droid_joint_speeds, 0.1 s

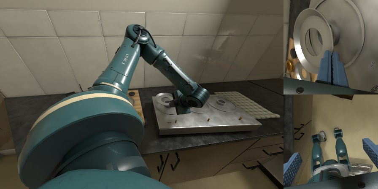R joints 140 21 -97 70 -47 115 -124, 403 -107 479, 0 0 -100, 0 -100 0, 110. L joints -52 139 36 120 75 -87 54, 431 352 134, 20 64 -74, -22 -71 -67, 2. Torso joints 405. Base. Head 60 34. Camera 73 77 492, 41 72 -56, 87 -50 0

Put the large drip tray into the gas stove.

[0.00, 0.00, 0.00, 0.00, 0.00, 0.00, 0.00, 0.00, -0.07, 0.01, -0.02, 0.04, -0.20, 0.20, -0.11, 1.00, 0.000, 0.000, 0.000, 0.00, 0.00, 0.00]
